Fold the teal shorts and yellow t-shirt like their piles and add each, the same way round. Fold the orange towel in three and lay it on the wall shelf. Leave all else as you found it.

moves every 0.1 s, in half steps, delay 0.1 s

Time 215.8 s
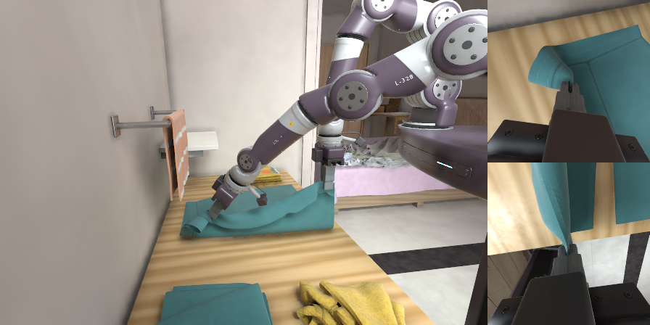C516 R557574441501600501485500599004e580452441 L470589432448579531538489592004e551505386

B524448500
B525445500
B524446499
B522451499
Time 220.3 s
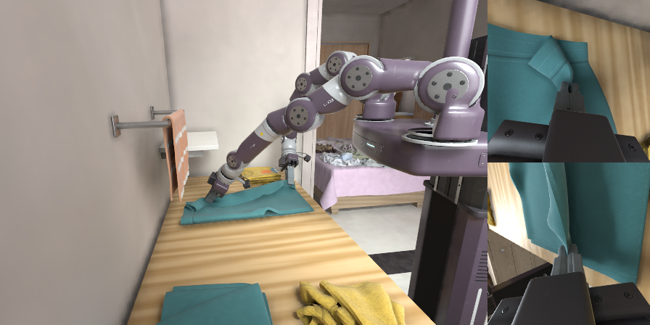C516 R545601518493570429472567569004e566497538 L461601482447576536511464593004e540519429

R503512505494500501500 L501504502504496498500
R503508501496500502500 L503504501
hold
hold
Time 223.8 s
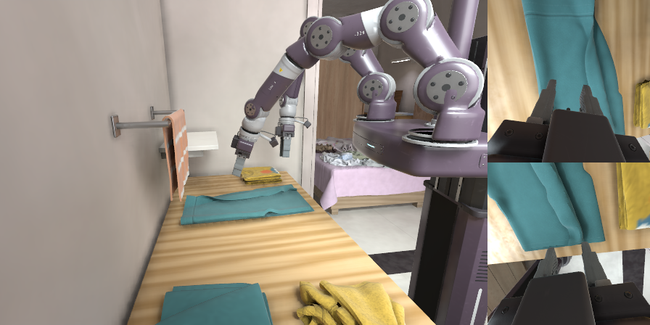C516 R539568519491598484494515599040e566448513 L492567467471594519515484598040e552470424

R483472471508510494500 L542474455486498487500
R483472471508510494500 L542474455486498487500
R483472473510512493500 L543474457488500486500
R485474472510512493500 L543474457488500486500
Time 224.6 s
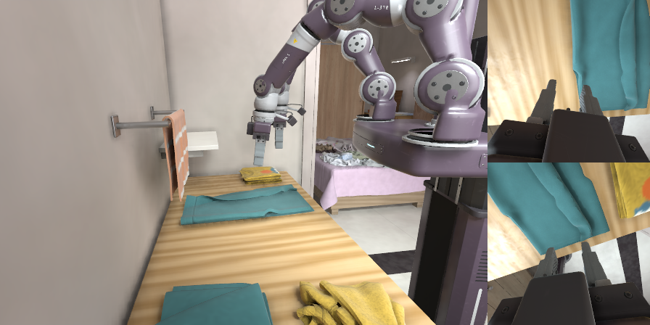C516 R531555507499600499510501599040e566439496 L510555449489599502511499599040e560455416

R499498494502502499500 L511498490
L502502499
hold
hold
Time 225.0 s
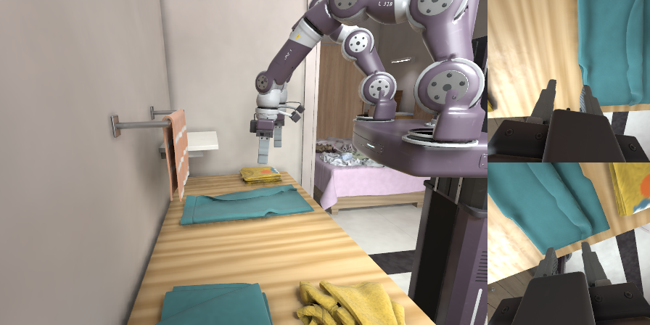C516 R530554506500600500511500599040e566439495 L511554448491600501512500599040e561455416

hold
R501502497
R501504497
hold
hold
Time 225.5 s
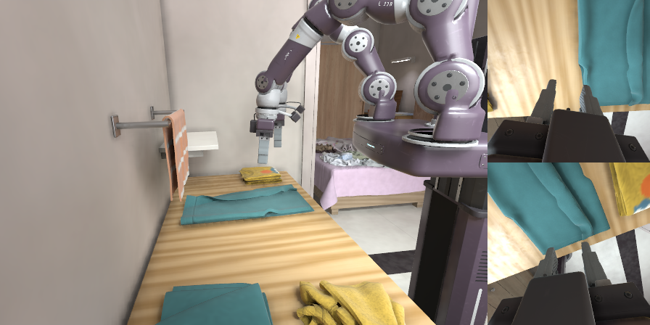C516 R530555506500600500511500599040e566439495 L511554448491600501512500599040e561455416

hold
R499512498500484500540 L501512502499510498520
R496520500500468500540 L498520505499520498500
R494524501500464500540 L497524508499524498500
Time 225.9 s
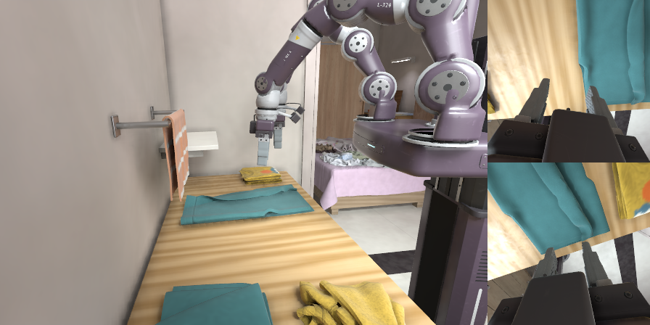C516 R530557506500600500499500600073e564441495 L511556448492600501519500598060e560456417

R494524501500464500521 L499526507499524498500
R493524499500462500500 L499524507499524498500
R495524498500462500500 L499524507500524500500
R496524500500462500500 L499524507500524500500
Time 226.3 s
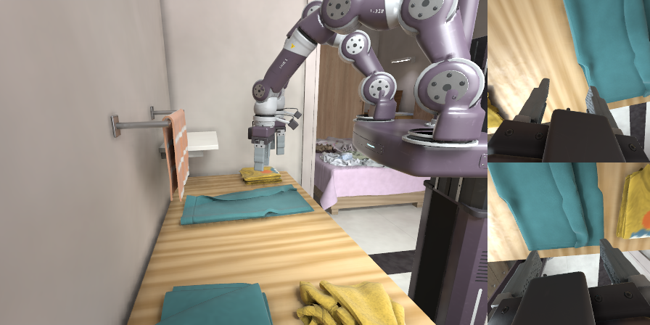C516 R528562506501600500471500596094e560444496 L510561450493600502537501593060e557460419

R494524501501464502500 L499524507499524498500
R494524501501464502500 L499524507499524498500
R496524500500462500500 L499524507500524500500
R495524498500462500500 L499524507500524500500
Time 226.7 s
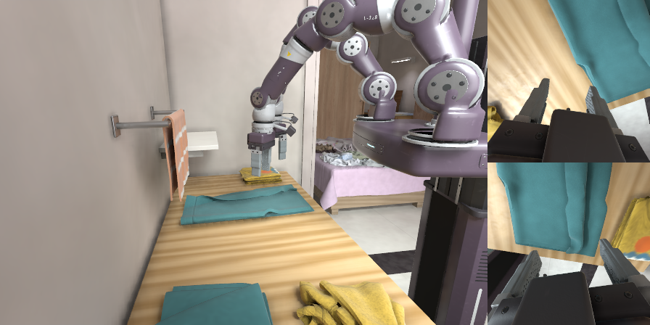C516 R527567507500600500445500583094e557448497 L510566452495600502553501585060e555463421

R495524498500464500500 L499524507499524498500
R494524501500464500500 L499522507499526498500
R494524501498464501500 L499522507498524501500
R496522500499462503500 L499524507498524501500
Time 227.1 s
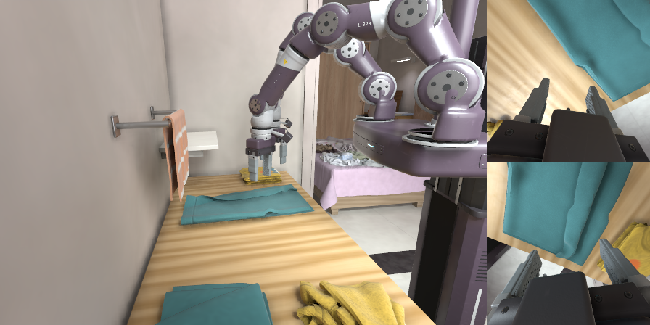C516 R525572507501600500424501565094e553452498 L509571454496600501568502573060e553467423

R496524500501462502500 L500524509499524498500
R493524499500464500500 L499524507499524498500
R493524499500464500500 L498524505499524498500
R496522500501464502500 L499524507500524500500
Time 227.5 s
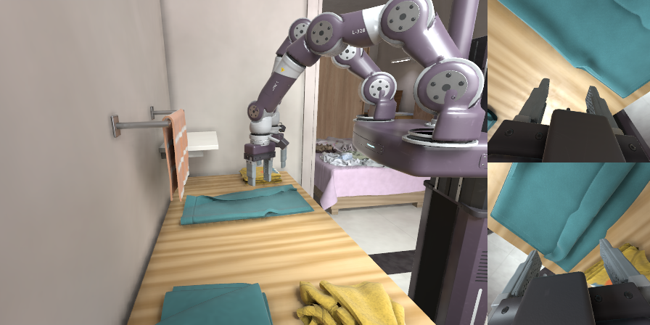C516 R523576507500600500408500540094e550456499 L509576456498600501581501559060e551472425

R496524500500464500500 L499524507500524500500
R496524500500462500500 L499522507499524498500
R494524501501462502500 L499524507499524498500
R495524498501464502500 L499524507499524498500
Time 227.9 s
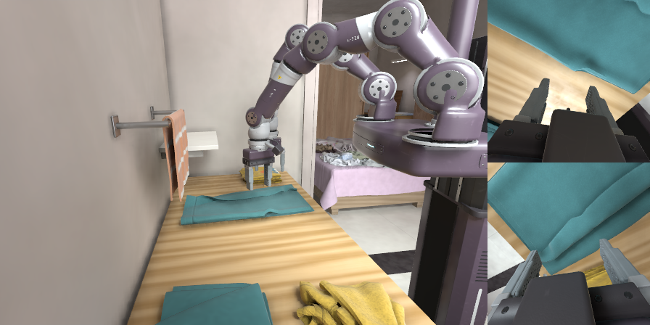C516 R522581507500600500401500512094e548461499 L508581457499600500590501543060e549476427

R495522498500464500500 L499524507500524500500
R496524500500464500500 L498524505500524500500
R496526500500464500500 L499526507499524498500
R497542499500470500500 L500542513500518500500
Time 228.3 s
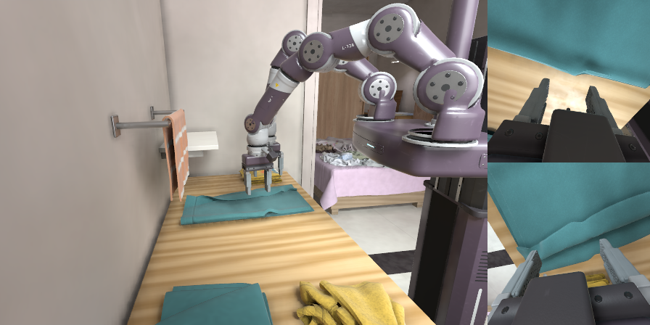C516 R520588507501600500402501481094e545465500 L507587460500600499597500524060e547481429

R499560498499478503500 L499560519501512502500
R502568499499482503500 L498570522501512502500
R503564501501484502500 L499566521500510500500
R502540499 L499540512500506500500
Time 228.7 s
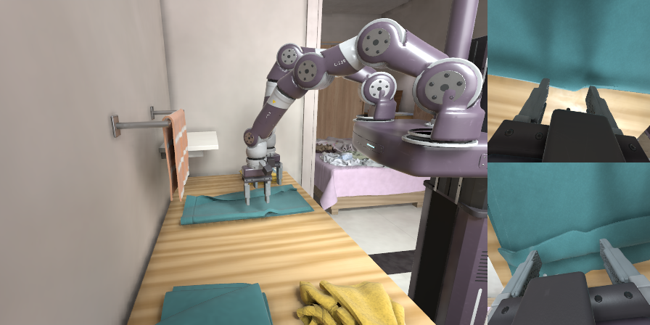C516 R520600507500600500405500469094e540477501 L507599464500600499599500516060e545494433

L501514502
R504500498500500500500
hold
hold
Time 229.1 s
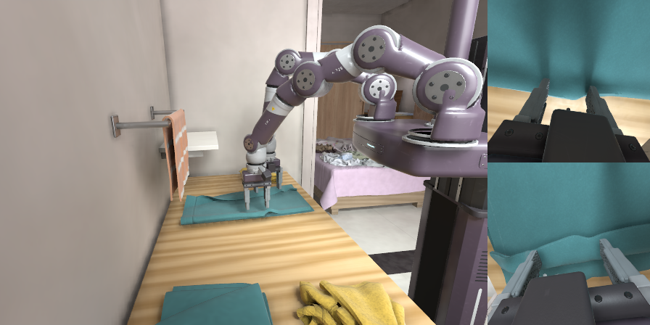C516 R520602507500600500405500468094e540478501 L507601464500600499599500515060e545496433

hold
hold
L502500499
R500500500
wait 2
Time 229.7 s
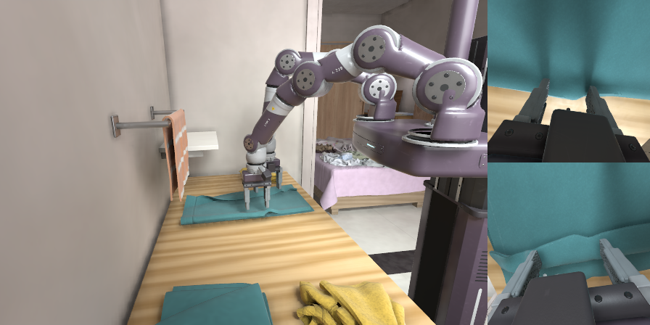C516 R520601507500600500405500468094e540478501 L507601464500600499599500515060e545496433

hold
L502502499
hold
R502502499 L502504499
R502504499
L502504499
R502502499
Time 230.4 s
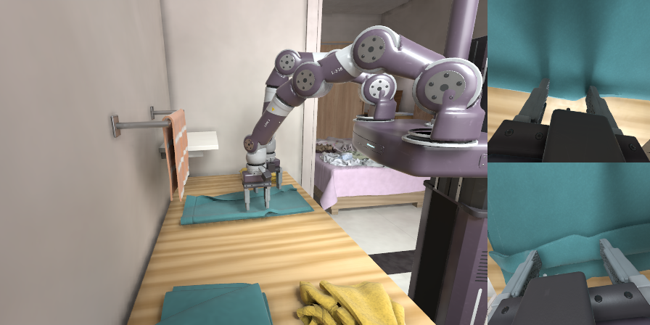C516 R520602507500600500405500468094e540479501 L507602464500600499599500515060e545496433

R502502499 L502504499
hold
R502504499
L500502500
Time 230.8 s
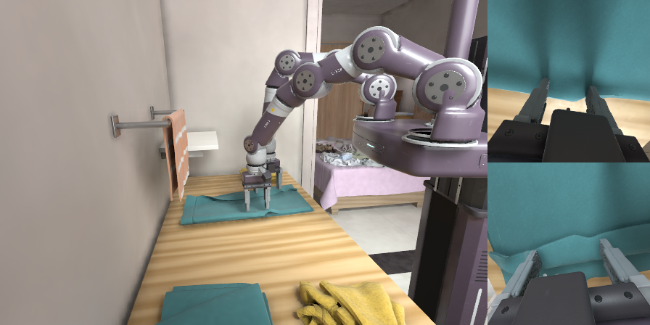C516 R520602507500600500405500468094e540479501 L507602464500600499599500515060e545497433

L502504499
L502504499
R502502499 L502504499
R502504499
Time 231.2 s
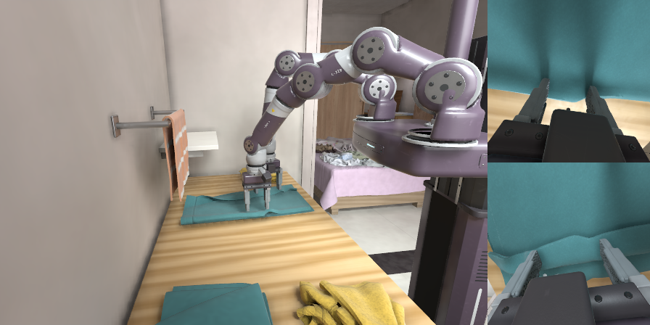C516 R520603507500600500405500468094e540479501 L507603464500600499599500515060e545497433

hold
L501504497
R499502498
R499504498 L502504499
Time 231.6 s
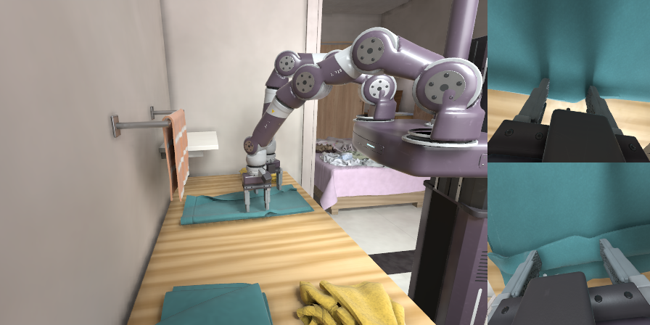C516 R520603507500600500405500468094e540480501 L507603464500600499599500515060e545497433

R502504499
L500504500
hold
L502502499
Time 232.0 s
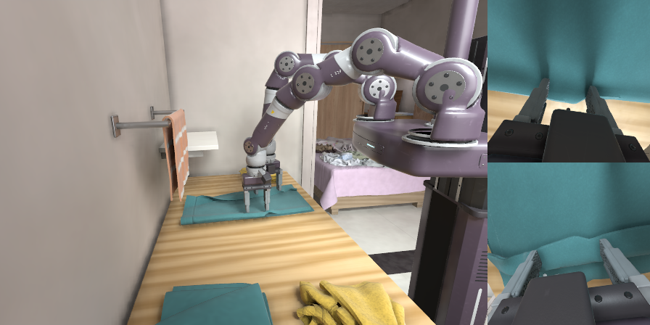C516 R520603507500600500405500468094e539480502 L507604464500600499599500515060e545498433

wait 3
R502506499 L502506499503500501500
R501510497 L502512499
R501510497 L502514499
R502508499 L502512499
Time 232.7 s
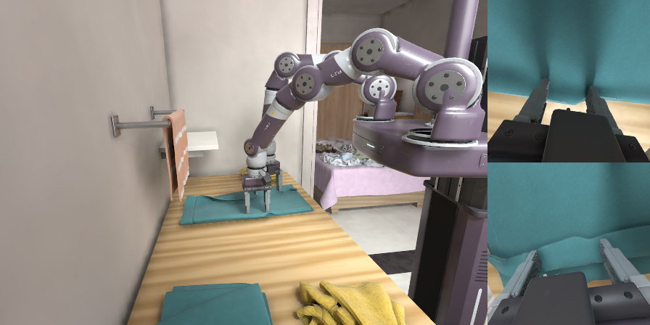C516 R520605507500600500405500468094e539481501 L507605464500600500599500515060e545499433

R502506499
hold
L501502497
hold
hold
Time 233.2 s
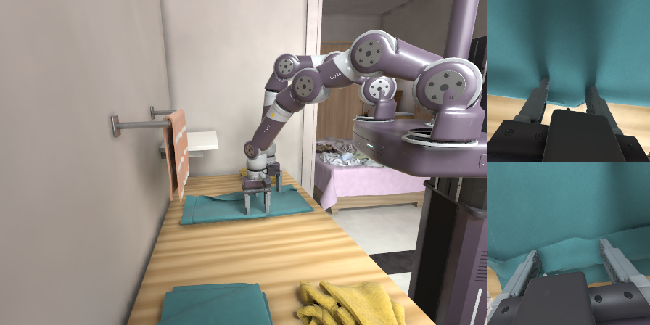C516 R520605507500600500405500468094e539482502 L507606464500600500599500515060e545500433

hold
L502502499
L502504499
L502506499
L502506499
L502506499
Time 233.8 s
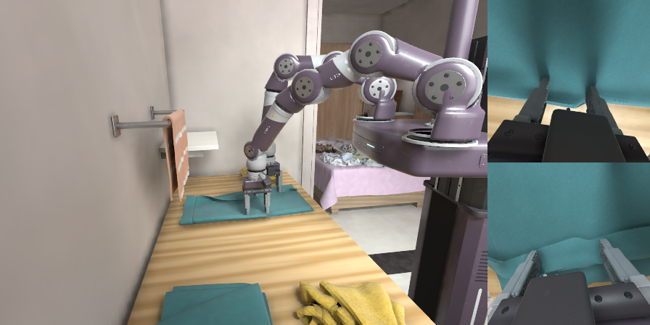C516 R520605507500600500405500468094e539482502 L507607464500600500599500515060e545501433

L500506500
hold
L502504499
hold
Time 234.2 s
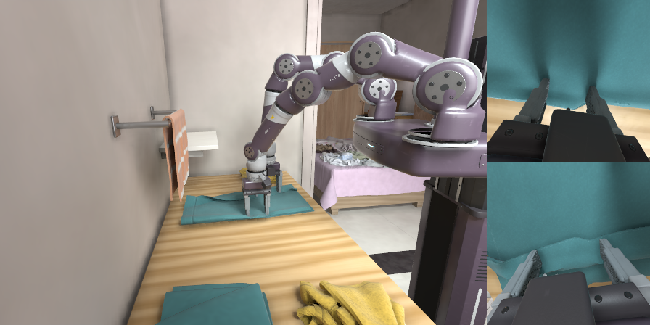C516 R520605507500600500405500468094e539482502 L507608464500600500599500515060e545501433

L502504499
hold
L502506499
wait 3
R500506504
R500510509499500503500
R499510519
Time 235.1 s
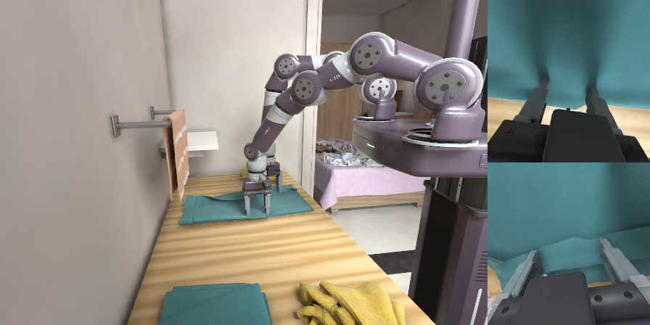C516 R520606508500600500405500468094e539483502 L507608464500600500599500515060e545501434

R498506526500500500500
R496502527
R494502528
R494504528
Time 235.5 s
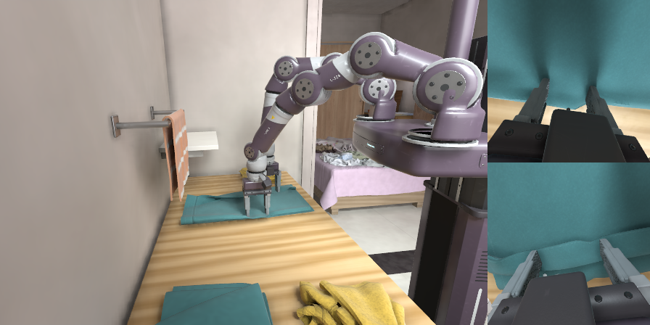C516 R519606513500600500405500468094e540484507 L507608464500600500599500515060e545501433

R494504528
R497502529
R497502529
R494504528 L502506499
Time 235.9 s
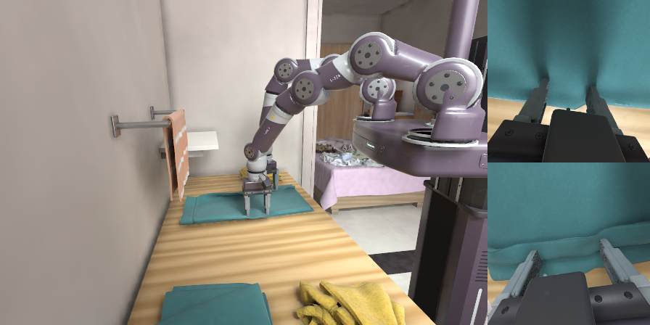C516 R518606520500600500405500468094e541485511 L507608464500600500599500515060e545501433

R494504528
R494502528
R496502527
R496502527
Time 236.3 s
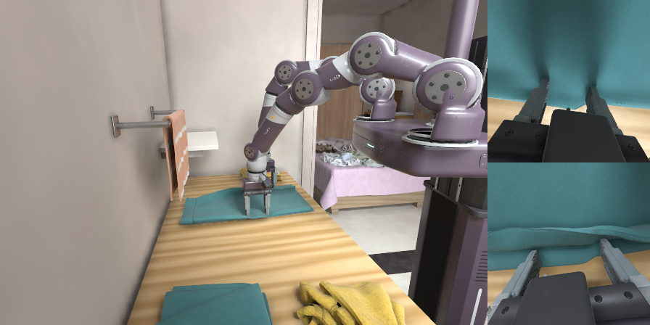C516 R516607526500600500405500468094e542487514 L507608464500600500599500515060e545501434

R494500528
R496492518
R496484509500502500500
R497480506500504500500
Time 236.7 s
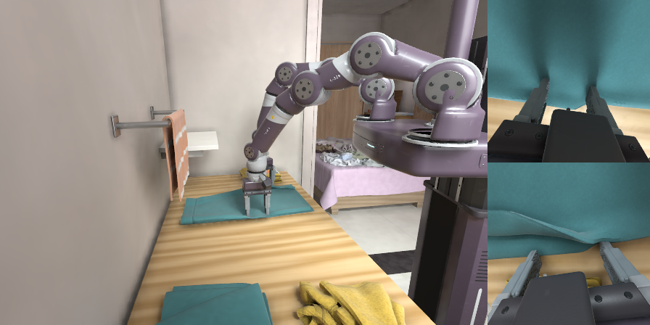C516 R515605531500600500405500468094e543486517 L507608464500600500599500515060e545501434

R497480506
R497480506500502500500
R497482506500502500500
R497490504500502500500
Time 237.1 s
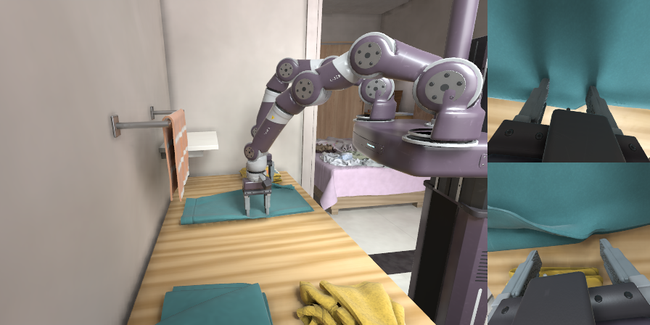C516 R514600533500600500404500470094e544483517 L507608464500600500599500515060e545501434

hold
hold
hold
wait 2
R508484471500504500500
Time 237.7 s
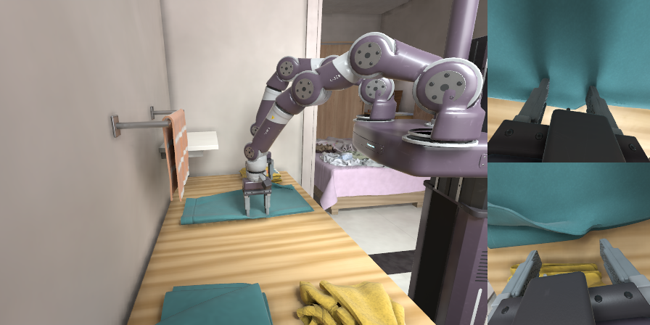C516 R514600533500600500404500471094e544482517 L507608464500600500599500515060e545501434

R513468443500506500500
R518462434502506499500
R518460434502508499500
R518462434500508500500
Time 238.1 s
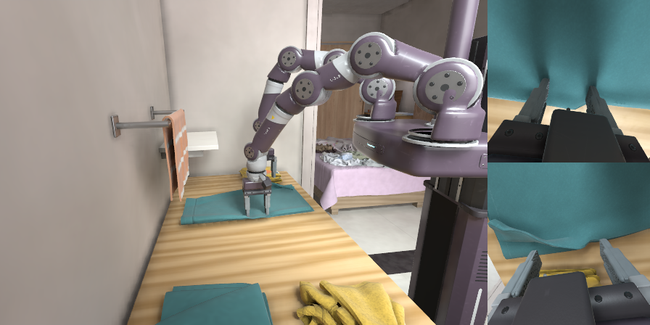C516 R517591520499600501403500476094e545472508 L507608464500600500599500515060e545501434

R516462435499506498500
R515462434499506498500
R517464437499506498500
R511480460
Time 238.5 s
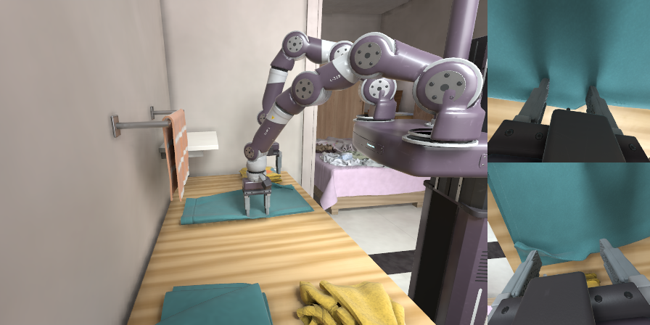C516 R520582505500600501402500481094e547462498 L507608464500600500599500515060e545501434

R504496487
hold
hold
R516514501500502500492 L502508499
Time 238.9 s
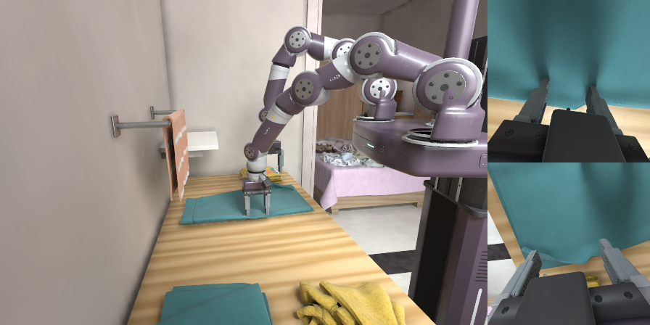C516 R521582505500600501402500481094e547462497 L507608464500600500599500515060e545501434

R532528501 L502506499
R538534503498502501492
R539532505498502501500
R539532505500502500492
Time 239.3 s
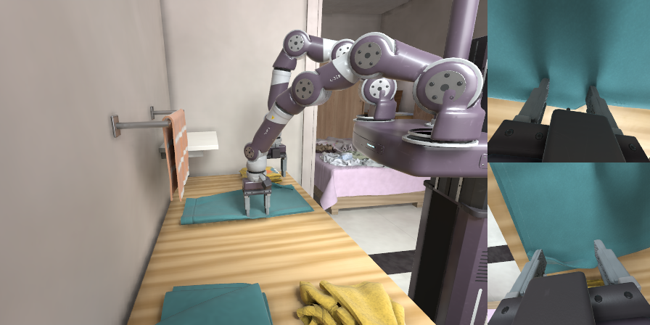C516 R528588506500600500401500483078e546465500 L507608464500600500599500515060e545501434

R536532504500502500500
R538534503500502500492
R538534503
R538532503500502500492
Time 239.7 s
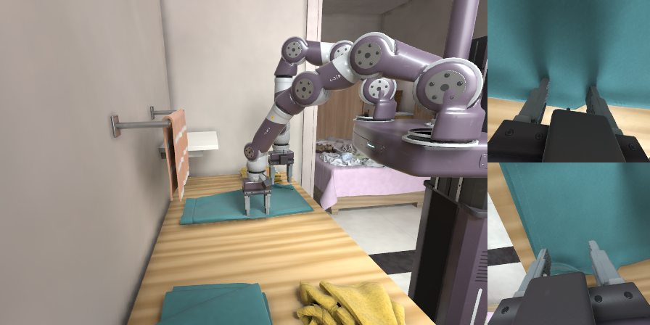C516 R537596507500600500401500484053e546470503 L507608464500600500599500515060e545501434

R536532504500504500500
R524534503500502500491
R511536503
R505536504
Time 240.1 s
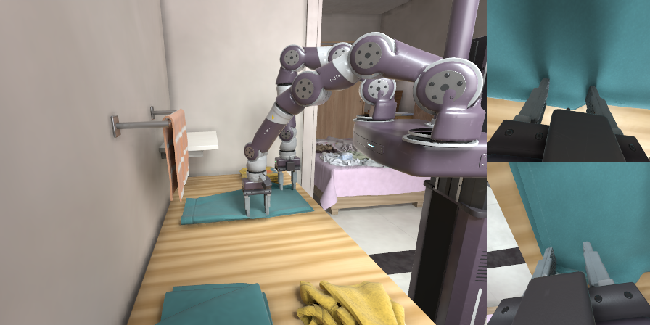C516 R541603508500600500401500486045e545476506 L507608464500600500599500515060e545501434

R506532503
R505520502
hold
hold
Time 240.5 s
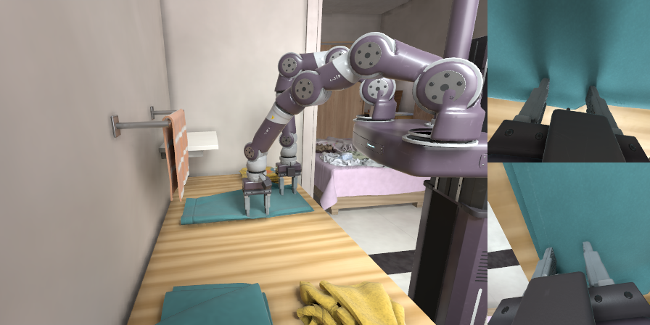C516 R542607508500600500401500486045e544481507 L507608464500600500599500515060e545501434

hold
R497502515
R496502531
R497502538
R496502536
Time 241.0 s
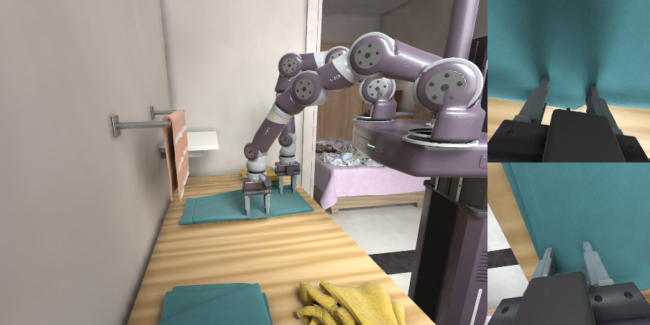C516 R541607513500600500401500486045e545481512 L507608464500600500599500515060e545501434

R494502537501500502500
R494502537
R496502536
R496502536
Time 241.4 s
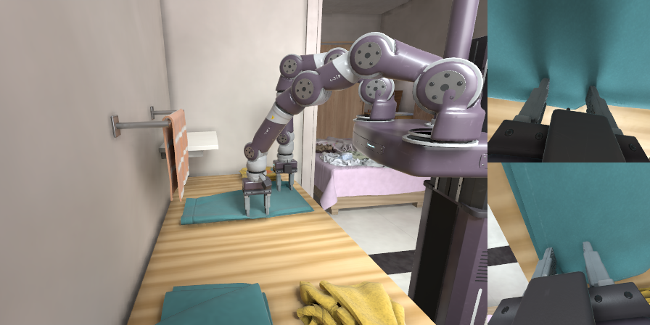C516 R540607521500600500401500486045e548481517 L507608464500600500599500515060e545501434

R495502534
R495502534
R497502533
R496502536
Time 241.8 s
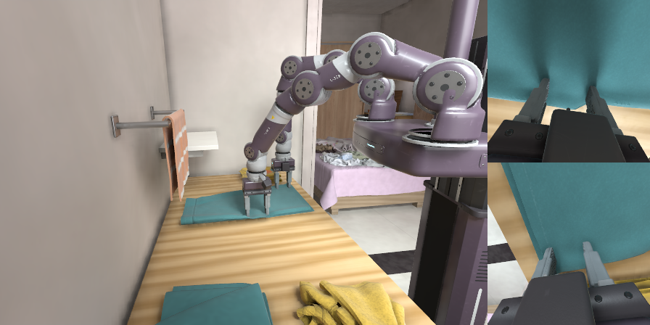C516 R539607529500600500401500486045e550482522 L507608464500600500599500515060e545501434

R494502537
R496504536500498500500
R491494527
R484478513
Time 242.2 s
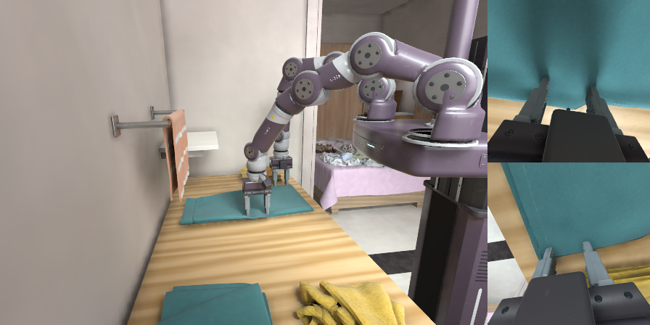C516 R538607537500600499401500485045e552482526 L507608464500600500599500515060e545501434

R481470503
R480468501
R478470496
R476476488
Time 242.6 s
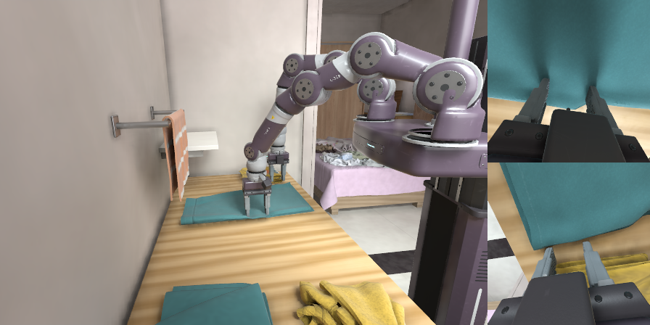C516 R533600538500600500401500485045e552477524 L507608464500600500599500515060e545501434

R475480482
R476480481
R476480481
R475480482
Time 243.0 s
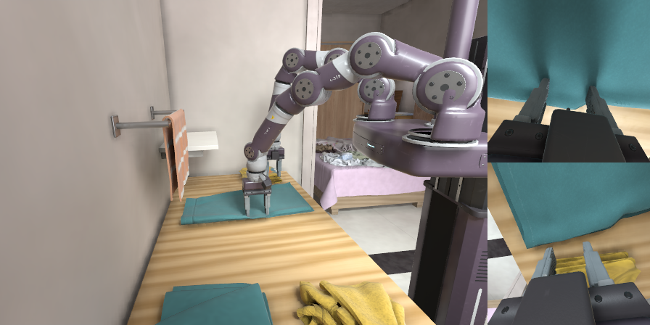C516 R528595534500600500401500485045e550473519 L507608464500600500599500515060e545501434

R475480482
R475480482
R481486485
R492494493
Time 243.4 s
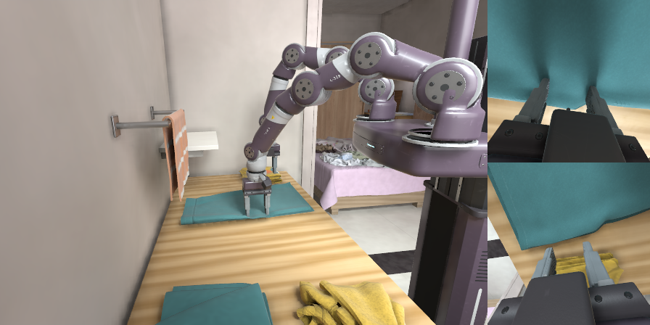C516 R522590531500600500401500485045e549471515 L507608464500600500599500515060e545501434

hold
hold
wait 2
R502504499
hold
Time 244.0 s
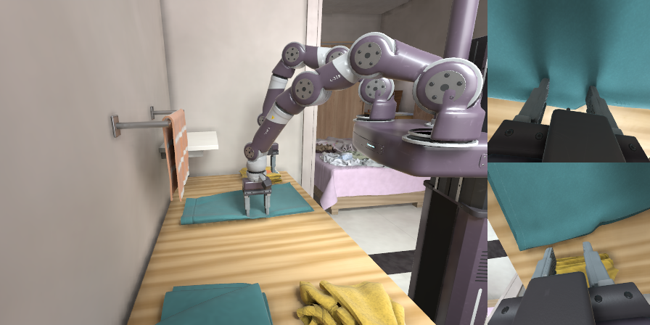C516 R521589530500600500401500485045e549471515 L507608464500600500599500515060e545501434

hold
R498502496500500500517
R486508490
R472514481
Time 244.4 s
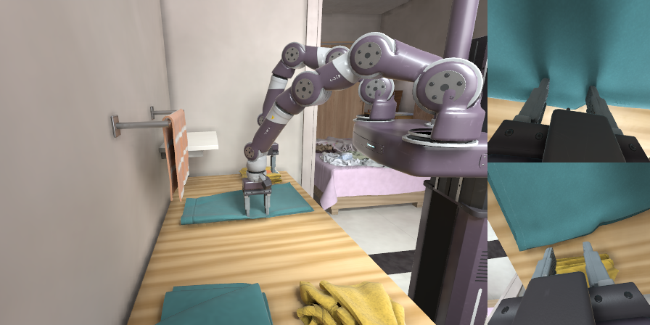C516 R521590530500600500401500485059e548472515 L507608464500600500599500515060e545501434

R466516475
R466514475
R466516475
R465516476
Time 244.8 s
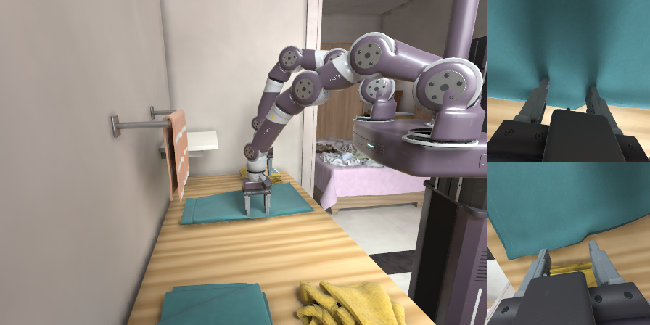C516 R512593524500600500401500485062e544476510 L507608464500600500599500515060e545501434

R466516475
R466514475
R467514476
R468518478
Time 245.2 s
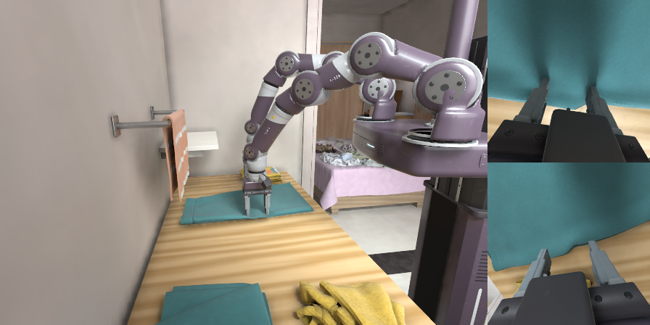C516 R506596519500600500401500485062e540481506 L507608464500600500599500515060e545501434

R475528482
R486538487
R490544489
R490540489
